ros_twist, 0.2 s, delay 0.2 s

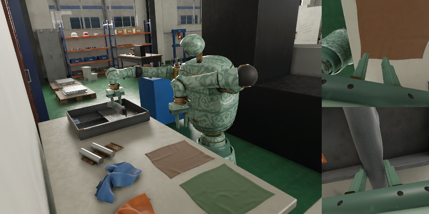R 600 -270 141, 1 0 -100, -100 -2 -1, 36. L 444 230 132, -1 0 -100, 97 -25 0, 30. Base. Camera 1020 1025 570, -48 -82 -32, -85 52 -7

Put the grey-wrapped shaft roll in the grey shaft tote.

right_twist: {linear: {x: -0.003, y: -0.148, z: -0.004}, angular: {x: 0.01, y: 0.00, z: 0.03}}
right_gripper: {position: 0.026}
left_twist: {linear: {x: 0.000, y: 0.000, z: 0.000}, angular: {x: 0.00, y: 0.00, z: 0.00}}
left_gripper: {position: 0.030}
cmd_vel: {linear: {x: 0.000, y: 0.000}, angular: {z: 0.00}}
